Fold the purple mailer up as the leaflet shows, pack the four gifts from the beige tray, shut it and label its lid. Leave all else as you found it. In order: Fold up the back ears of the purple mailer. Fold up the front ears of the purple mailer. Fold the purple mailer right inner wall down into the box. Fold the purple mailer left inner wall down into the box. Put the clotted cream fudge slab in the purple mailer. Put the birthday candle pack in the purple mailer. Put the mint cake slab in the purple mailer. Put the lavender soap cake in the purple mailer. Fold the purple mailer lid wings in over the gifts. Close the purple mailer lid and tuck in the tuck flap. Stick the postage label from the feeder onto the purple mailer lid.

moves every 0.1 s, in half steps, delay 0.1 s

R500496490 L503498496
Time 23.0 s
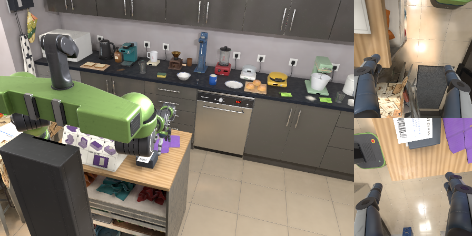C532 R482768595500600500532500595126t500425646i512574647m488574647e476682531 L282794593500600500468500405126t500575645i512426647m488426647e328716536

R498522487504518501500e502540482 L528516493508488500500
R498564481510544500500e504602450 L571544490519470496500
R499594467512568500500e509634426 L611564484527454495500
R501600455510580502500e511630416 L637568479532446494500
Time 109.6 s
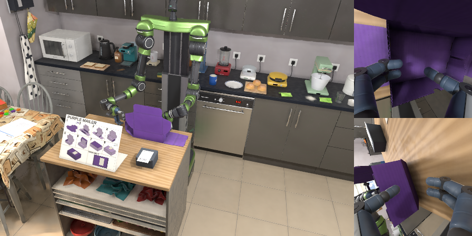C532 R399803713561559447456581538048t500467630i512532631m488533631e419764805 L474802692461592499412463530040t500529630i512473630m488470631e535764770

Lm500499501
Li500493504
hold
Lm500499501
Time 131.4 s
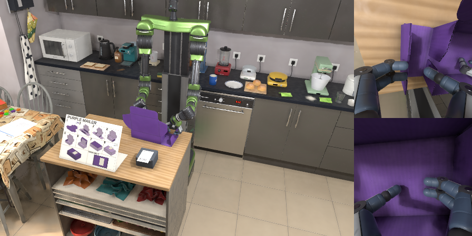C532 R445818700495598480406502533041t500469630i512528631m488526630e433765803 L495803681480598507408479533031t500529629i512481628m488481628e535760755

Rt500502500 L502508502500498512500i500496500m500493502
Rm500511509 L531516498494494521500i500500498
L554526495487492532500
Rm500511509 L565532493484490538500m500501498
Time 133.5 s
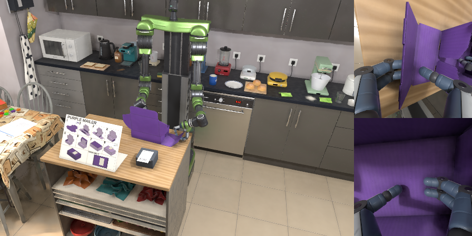C532 R445818700495598480406502534040t500471630i512528631m488528630e434765803 L506811680451587495416455530021t500519629i512481631m488481631e542762763

Lt500495500i500499500m500505500
Lt500495500m500505500
Lt500495500m500500499
Lt500495500
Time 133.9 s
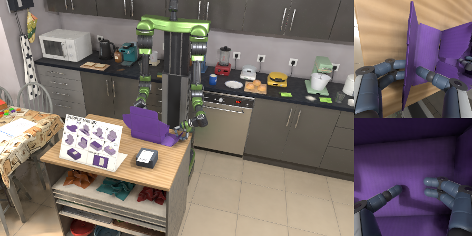C532 R445818700495598480406502534040t500471630i512528631m488528630e434765803 L506811680451587495416455530012t500513629i512482631m488486631e542762763

Lt500495500
Lt500495500m500499500
Lt500499499i500503499m500503500
Lt500498500i500504499
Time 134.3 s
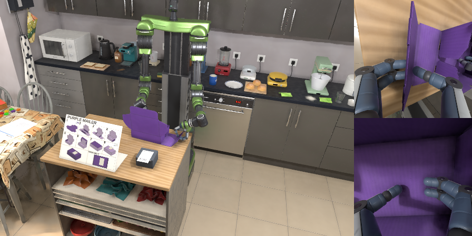C532 R445818700495598480406502534040t500471630i512528631m488528630e434765803 L506811680451587495416455530007t500507629i512482631m488485630e542762763

Li500505500m500505500
Li500505500m500499500
Li500505500
Li500505500
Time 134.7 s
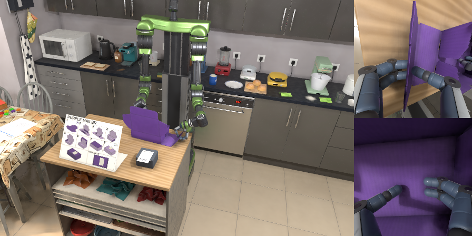C532 R445818700495598480406502534040t500471630i512528631m488528630e434765803 L506811680451587495416455530002t500505629i512486631m488488631e542762763

Lt500498499i500501499m500503499
Lt500495497i500503498m500505498
Lt500492494i500505496m500507497
hold
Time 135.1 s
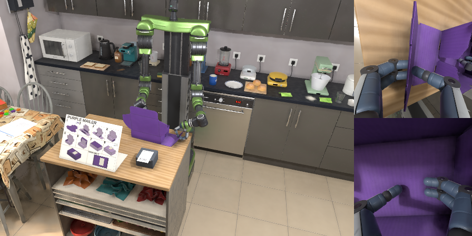C532 R445818700495598480406502534040t500471630i512528631m488528630e434765803 L506811680451587495416455530000t500505629i512488631m488488630e542762763

Li500506497
Lt500494496m500506498
hold
L498500500
L498502498
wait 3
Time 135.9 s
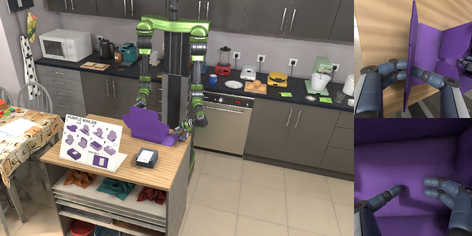C532 R445818700495598480406502534040t500471630i512528631m488528630e434765803 L506812680451587495416455530000t500504628i512488630m488489630e542762763

L478472506495502487500
L459444512491502474500
L443432517485500462500
Rm500512509 L439436520484500458500
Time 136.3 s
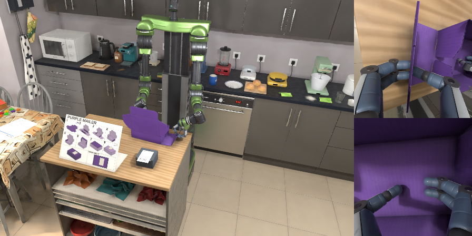C532 R445818700495598480406502534040t500471630i512528631m488529630e434765803 L503807681459591493413463532000t500504629i512489630m488488630e541763764

L438448522484500456500
L436458522484500456500
Rm500511509 L434470523484500458500
L430478524484500458500
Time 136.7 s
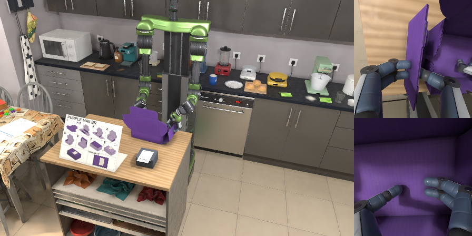C532 R445818700495598480406502534040t500471630i512528631m488529630e434765803 L494798684484597484407490534002t500506630i512488630m488486630e537764769

L428488524484500458500
L428494524484498458500t500490493i500504498m500509497
L437500520486498467500
L450502514491498476500
